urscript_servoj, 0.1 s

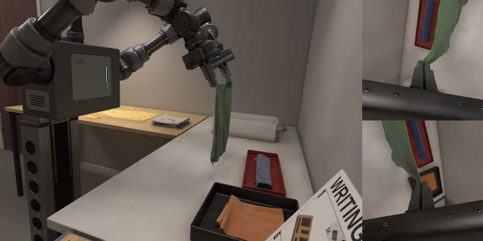R joints 132 -5 -115 80 -66 17 85, 619 7 1117, 50 0 -87, 87 1 50, 2. L joints 135 33 -118 100 -68 9 66, 619 268 1117, 50 1 -86, -86 0 -50, 2. Torso joints 656. Base. Camera 821 -760 1161, -36 91 -22, 92 38 5
servoj([2.3115, -0.0850, -2.0108, 1.3930, -1.1494, 0.2943, 1.4875]) # right
rq_move(251) # right
servoj([2.3545, 0.5683, -2.0674, 1.7510, -1.1895, 0.1491, 1.1562]) # left
rq_move(251) # left
set_torso([0.656])
set_base([0.000, 0.000, 0.0000])

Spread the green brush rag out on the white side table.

servoj([2.2901, -0.0814, -2.0110, 1.4022, -1.1422, 0.2748, 1.4967]) # right
rq_move(255) # right
servoj([2.3324, 0.5705, -2.0696, 1.7516, -1.1820, 0.1396, 1.1564]) # left
rq_move(255) # left
